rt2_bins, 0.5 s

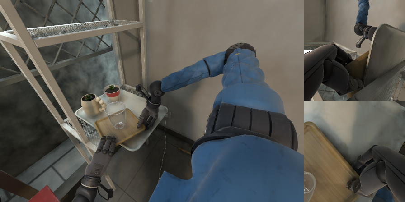R 433 -385 729, 19 72 -67, -1 -68 -73, 9, tips 17 32 123, 25 61 125, 6 55 125, -13 53 122. L 492 -235 734, 58 -81 -11, 33 36 -87, 12, tips 18 -31 124, 25 -64 125, 6 -56 124, -13 -56 120. Camera 172 -75 1209, 42 -66 -62, -85 -53 0

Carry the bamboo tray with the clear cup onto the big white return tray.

0 128 125 128 128 128 130 255 129 126 129 128 129 128 128 129 129 128 129 128 96 176 138 128 128 128 125 128 141 127 129 119 128 128 115 129 127 115 128
